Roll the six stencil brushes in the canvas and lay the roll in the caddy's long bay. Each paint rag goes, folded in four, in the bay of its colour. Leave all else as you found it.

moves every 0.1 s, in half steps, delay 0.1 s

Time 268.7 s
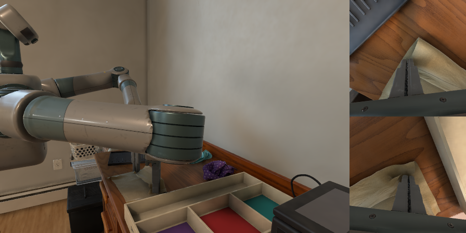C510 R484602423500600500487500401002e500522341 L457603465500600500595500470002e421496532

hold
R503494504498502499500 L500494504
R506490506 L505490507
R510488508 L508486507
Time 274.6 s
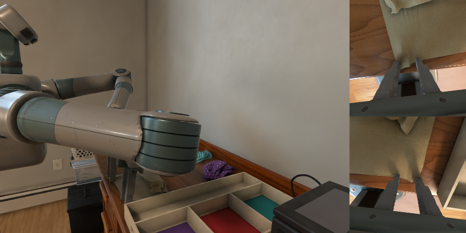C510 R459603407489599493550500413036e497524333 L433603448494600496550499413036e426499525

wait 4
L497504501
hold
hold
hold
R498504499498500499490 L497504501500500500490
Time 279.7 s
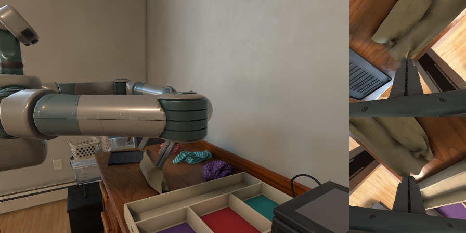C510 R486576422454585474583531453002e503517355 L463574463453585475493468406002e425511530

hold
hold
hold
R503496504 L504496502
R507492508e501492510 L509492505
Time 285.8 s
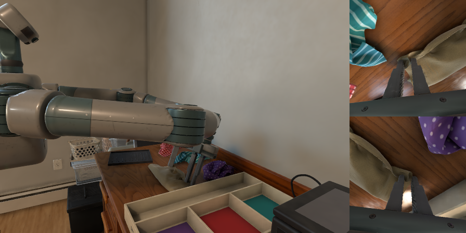C510 R516601439471594483583517447016e505525372 L495602481470594483501483401016e433523513

R508450502499510493500 L500478504504496497500
R508446502500516491500 L500470504504496497500
R502450501499524490500 L503466506504494497500
R497458501498534487500 L503464506504494497500
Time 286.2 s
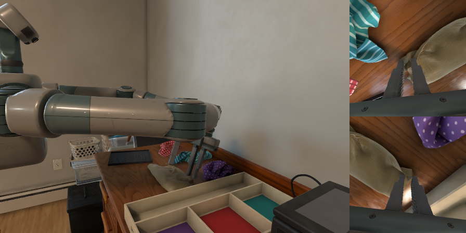C510 R517593440474595485580513441016e505521371 L495598481471594484503485401016e433521514

R490466501496540486500 L501466507505492496500
R487470502495540488500 L500466509505490496500
R489478503498526492500 L499476506
R494488503499512497500 L498488504501496498500
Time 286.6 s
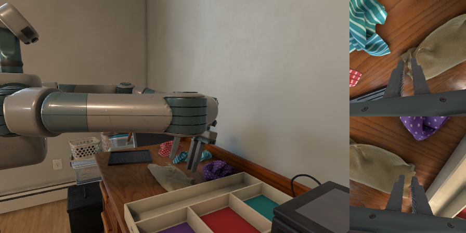C510 R516587440478597489564506424016e505517367 L496592483474596486508487401016e432517516

hold
hold
hold
L496498500
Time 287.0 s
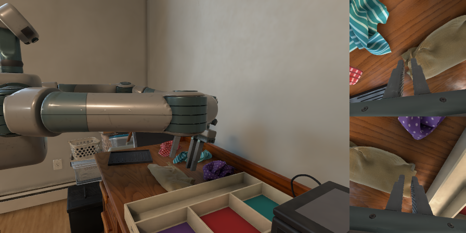C510 R516587440478597489562505422016e505516366 L496592483475596486509488401016e432516517

R496498500500500500540 L496498500501500498520
R496496500499506497540 L496494503501498498500
R493494501498512495540 L495488509502496496500
R490488501498520492534 L492480514502494496500
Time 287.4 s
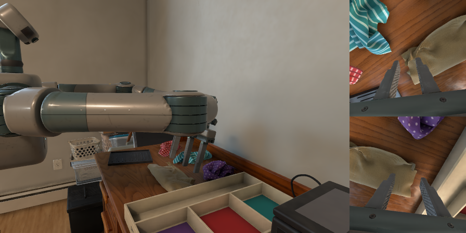C510 R516587440479597490560504420077e505516366 L496591483476596486510488401036e431515518

R486486504498528492500 L490476518505492496500
R484482505497534489500e498484495 L488474521506488494500e489474524
R481484506495538488500e498484495 L488472526506486494500
R480486507496540486500e498482495 L489470528506486494500
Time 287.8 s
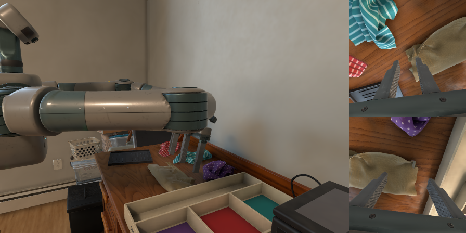C510 R514584441483598491545500411090e505514364 L495587486479597488515491402036e429512522

R480488507495542488500 L491472529506486494500
R480492507497542489500 L492474527508488493500
R480496507498542492500 L491474529508488493500
R480498507499542493500 L491476529507486492500
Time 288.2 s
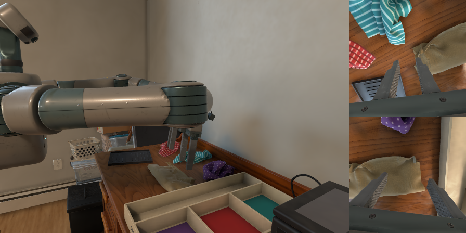C510 R510583442489599493517495402090e504511363 L494582492485598491524495403036e425505529

R480498507500542496500 L492476532506486494500
R477498508500542496500 L492480532505488496500
R477498508500542496500 L492482532505490496500
R477498508500542496500 L491482534503490495500
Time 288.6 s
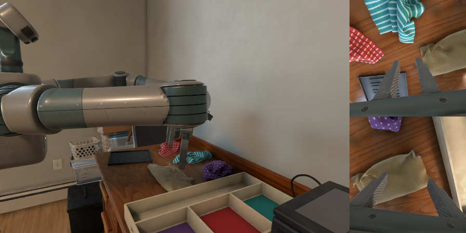C510 R507583443490599495493494400090e504511362 L493578497488599493531497405036e422502533

R478498511500542496500 L489480533503490495500
R477498513500542496500e500490509 L489480533503490495500
R474500513500542496500e500492509 L492482532504490497500e483486514
R474500511500542496500 L491484534504490497500e483484514
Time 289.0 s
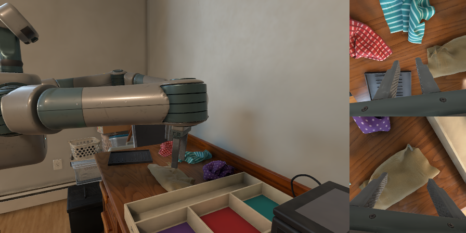C510 R503583446493600498463495407090e504509362 L491575504492600495538498407036e417499538

R474500511500542496500 L492482535505490496500
R474500513500542496500 L491484536503490495500
R473502515498542495500 L492484539503490495500
R472502514498542495500 L492484539502490496500
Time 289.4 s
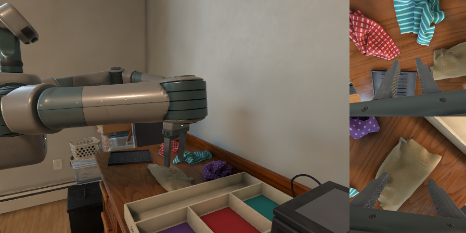C510 R499583447495600499442496419090e504509363 L490573510495600496543499410036e414496541

R472504514500542496500 L492484539504490497500
R472504514500542496500 L493486537505490496500
R473504515500542496500 L493488537505490496500
R473504515500538496500 L494492536503490495500
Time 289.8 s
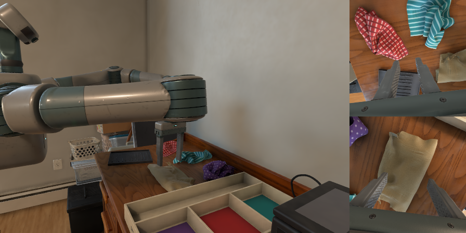C510 R494584450498600500422498437090e504508366 L490570517498600498549500413036e411494544

R476504514499534497500 L496494532502492496500
R480504512499526497500e500494521 L495494525502494496500
R484502507501518498500 L496494520
R491500504501510498500
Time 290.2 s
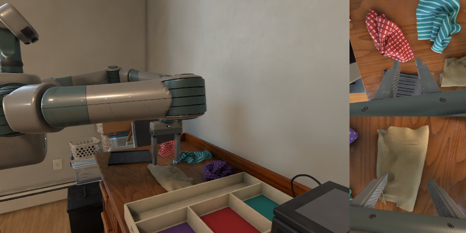C510 R491585452500600499411500455090e504508369 L489569522500600500553500415036e408494547

hold
hold
hold
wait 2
L498500499
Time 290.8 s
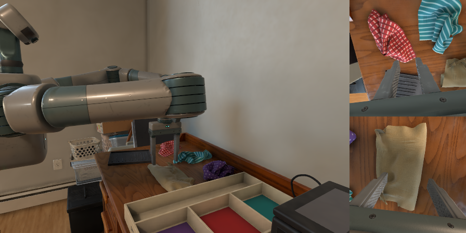C510 R490586453500600500410500457090e504507370 L489569523500600500553500415036e407494548

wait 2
L498498499
hold
L498498499
R497498501500500500532
R497502501
R498508504
